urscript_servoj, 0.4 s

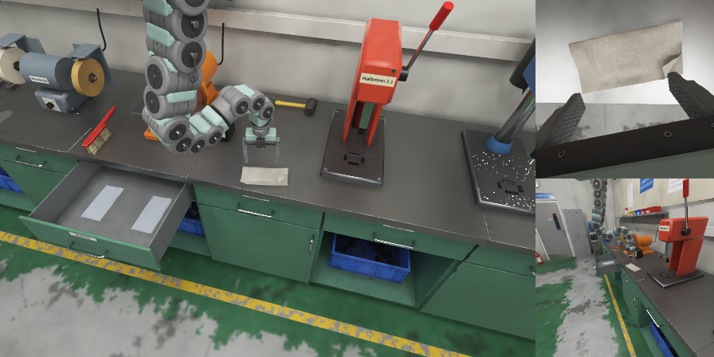R joints -5 -6 -6 34 -13 -38 -50, 366 23 969, 0 0 -100, 72 -70 0, 108. Torso joints 602. Base. Camera -257 -671 1876, 46 49 -74, 73 -69 0
servoj([-0.0954, -0.1132, -0.1079, 0.5909, -0.2255, -0.6682, -0.8719])
rq_move(5)
set_torso([0.602])
set_base([0.000, 0.000, 0.0000])

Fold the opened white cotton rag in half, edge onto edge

servoj([-0.0682, -0.1033, -0.1308, 0.5658, -0.2901, -0.6395, -0.7588])
rq_move(105)
